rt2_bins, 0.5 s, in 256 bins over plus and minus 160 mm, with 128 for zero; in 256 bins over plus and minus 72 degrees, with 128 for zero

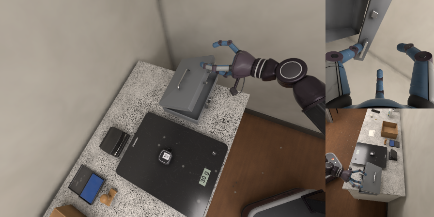R 265 -890 200, 59 -76 -28, 17 -23 96, 89, tips 0 -53 146, 45 26 146, -45 26 146. Camera 468 -533 726, 5 -42 -91, -93 31 -19

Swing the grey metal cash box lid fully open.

0 156 102 165 113 116 134 98 128 128 128 128 128 128 128 128 128
